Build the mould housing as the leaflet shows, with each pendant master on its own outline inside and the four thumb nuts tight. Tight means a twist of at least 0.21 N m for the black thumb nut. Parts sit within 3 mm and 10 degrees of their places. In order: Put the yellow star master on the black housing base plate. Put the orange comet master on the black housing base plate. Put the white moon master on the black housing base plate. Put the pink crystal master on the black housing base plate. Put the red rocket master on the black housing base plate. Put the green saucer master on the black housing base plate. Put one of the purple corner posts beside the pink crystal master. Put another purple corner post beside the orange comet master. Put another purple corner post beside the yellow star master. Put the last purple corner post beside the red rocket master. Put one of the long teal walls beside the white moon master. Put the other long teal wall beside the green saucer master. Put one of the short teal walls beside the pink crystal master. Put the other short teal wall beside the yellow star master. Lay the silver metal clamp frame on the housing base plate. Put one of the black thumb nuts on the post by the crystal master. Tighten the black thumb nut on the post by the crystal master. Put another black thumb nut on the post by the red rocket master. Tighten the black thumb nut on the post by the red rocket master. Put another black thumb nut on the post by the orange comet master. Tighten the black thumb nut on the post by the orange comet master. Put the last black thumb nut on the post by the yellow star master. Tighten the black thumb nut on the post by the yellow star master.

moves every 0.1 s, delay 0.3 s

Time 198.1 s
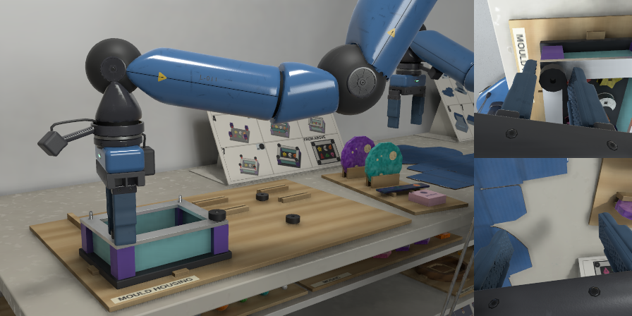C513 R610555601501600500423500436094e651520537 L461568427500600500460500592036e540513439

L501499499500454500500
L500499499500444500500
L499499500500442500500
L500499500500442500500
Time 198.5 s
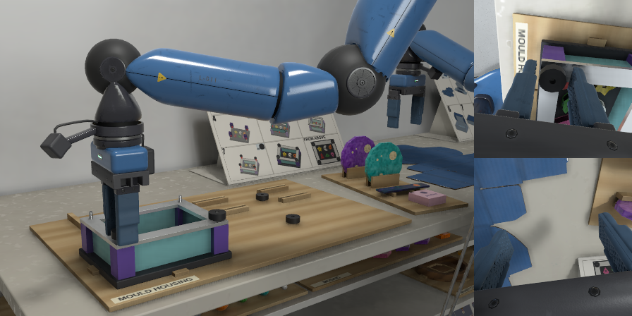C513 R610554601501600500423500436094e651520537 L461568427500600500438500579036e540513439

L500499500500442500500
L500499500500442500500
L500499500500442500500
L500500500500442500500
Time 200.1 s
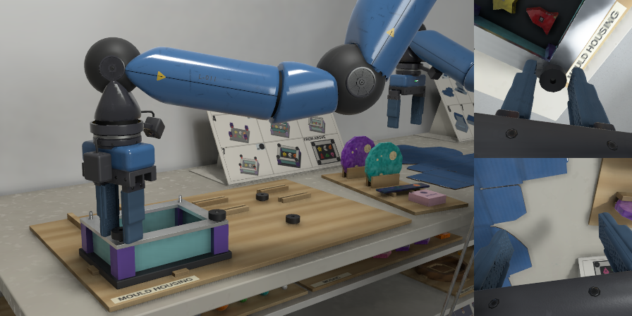C513 R610554601501600500423500436094e651520537 L461568427500600500587500451036e540513439

L500499500500442500500
L500500500500442500500
L501500500500442500500
L500500500500442500500
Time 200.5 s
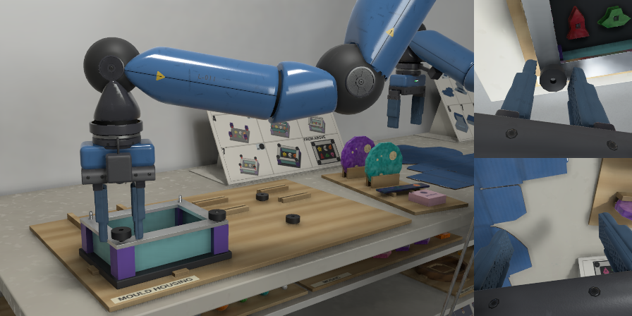C513 R610554601501600500423500436094e651520537 L461568427500600500593500537036e540513439

L500500500500446500464
L500500500500467500500
L500500500500489500500
hold
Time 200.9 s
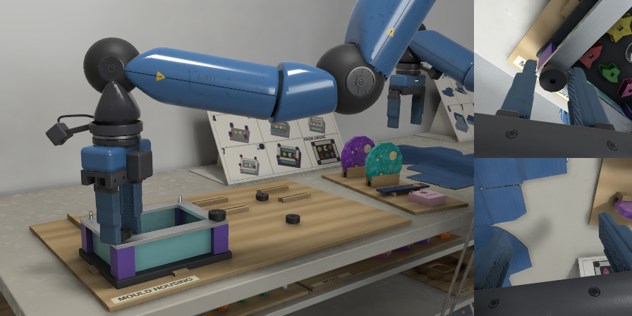C513 R610554601501600500423500436094e651520537 L461568427500600500531500595036e540513439

hold
hold
hold
hold
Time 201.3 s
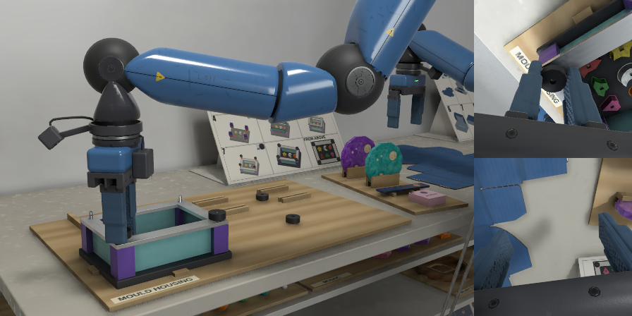C513 R610554601501600500423500436094e651520537 L461568427500600500512500599026e540513439

L501499500500524500500
L501499500500549500500
L501499500500557500500
L501499500500557500500
L501499500500558500500
L501499500500558500500
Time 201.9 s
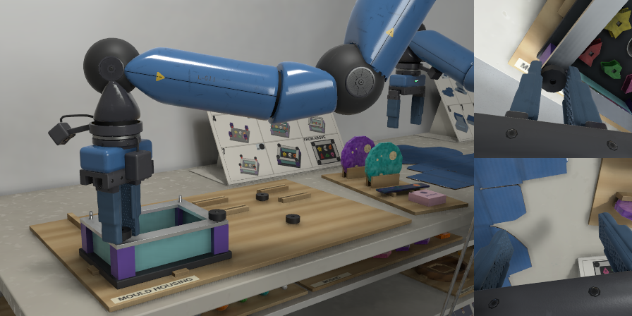C513 R610554601501600500423500436094e651520537 L461568427500600500556500583026e540513439

L501499501500558500500
L501499501500558500500
L501499500500558500500
L501499500500558500500
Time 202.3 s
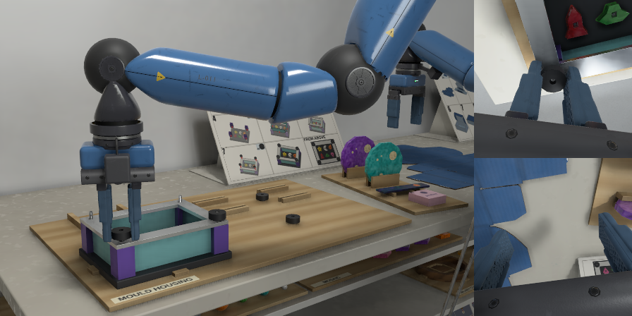C513 R610554601501600500423500436094e651520537 L461568427500600500600500509026e540513439

L501499500500558500500
L500499500500558500500
L500499500500558500500
L500499500500558500500
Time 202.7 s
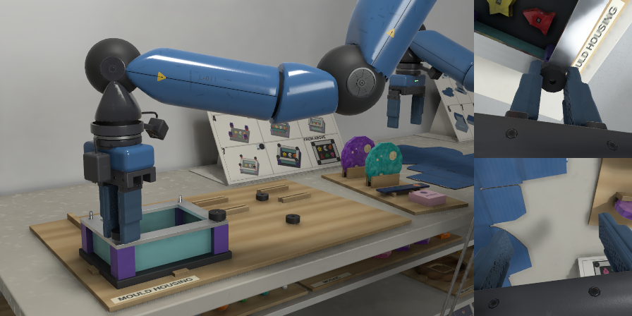C513 R610554601501600500423500436094e651520537 L461568426500600500570500429026e540513439

L500499500500558500500
L500499500500559500500
L500499500500558500500
L500499500500558500500
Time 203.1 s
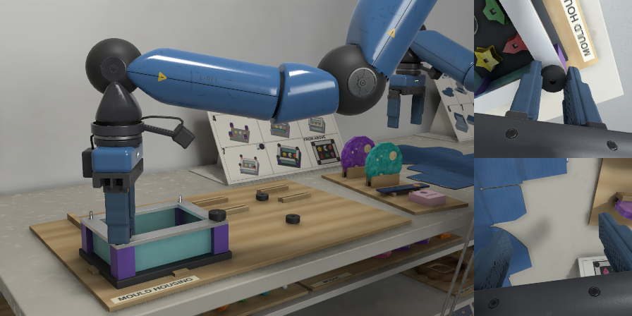C513 R610554601501600500423500436094e651520537 L461568426500600500489500401026e540514439

L500499500500558500500
L500499500500558500500
L500499500500558500500
L500499500500558500500
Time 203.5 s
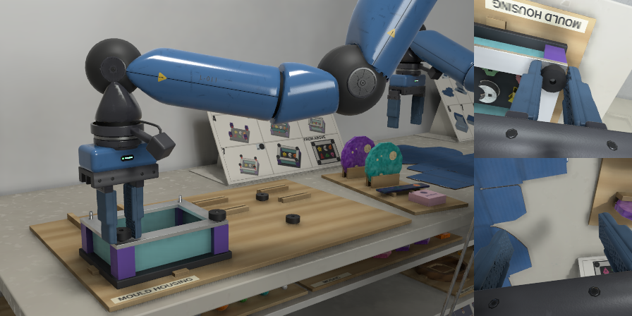C513 R610554601501600500423500436094e651520537 L461568426500600500416500446026e540514439

L500499500500558500500
L500499500499558500500
L500499500499558500500
L500499501500554500515
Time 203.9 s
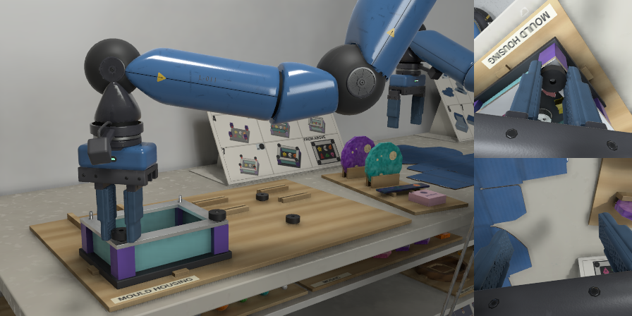C513 R610554601501600500423500436094e651520537 L461568427500600500405500530026e540513439

L500499501500534500510
L500499500500512500500
hold
hold
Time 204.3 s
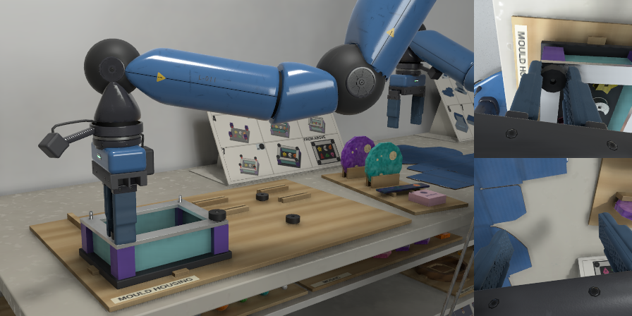C513 R610554601501600500423500436094e651520537 L461568427500600500456500590026e540513439

hold
L500500500500496500500
L500500500500475500500
L501500500500454500500
